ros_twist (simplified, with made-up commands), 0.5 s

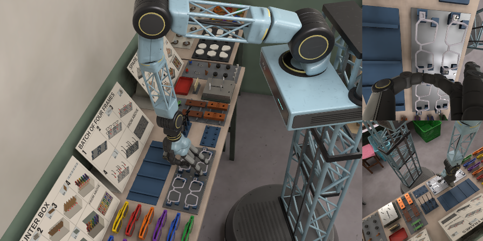R 507 -40 56, -9 3 -100, -92 39 10, 0, tips 0 -11 158, 30 108 170, 0 8 160, -30 95 176. Camera 532 1026 1390, -3 -71 -71, -99 11 -7

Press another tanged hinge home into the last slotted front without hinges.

twist: {linear: {x: 0.008, y: 0.006, z: -0.023}, angular: {x: 0.00, y: 0.00, z: 0.00}}
gripper: {position: 0.000}
thumb: {thumb_x: 0.000, thumb_y: 0.000, thumb_z: 0.000}
index: {index_x: 0.000, index_y: 0.000, index_z: 0.000}
middle: {middle_x: 0.000, middle_y: 0.000, middle_z: 0.000}
ring: {ring_x: 0.000, ring_y: 0.000, ring_z: 0.000}
